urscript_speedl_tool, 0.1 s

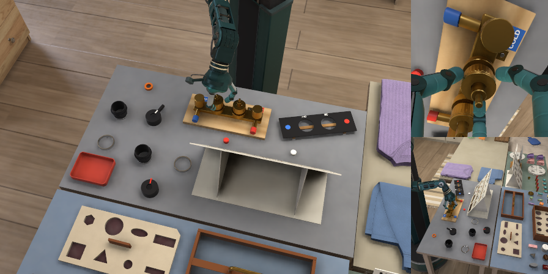R -1 1243 919, 0 100 1, 44 -1 90, 49, tips 0 -33 152, 28 16 152, -29 17 153. Base. Camera 1321, -3 85 53, 100 3 0

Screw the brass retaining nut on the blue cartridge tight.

speedl(in_tool([0.001, -0.002, -0.006, 0.02, -0.03, -0.43]), a=5)
rq_move(170)
set_thumb([0.000, 0.000, 0.000])
set_index([0.000, 0.000, 0.000])
set_middle([0.000, 0.000, 0.000])
set_base([0.000, 0.000, 0.00])
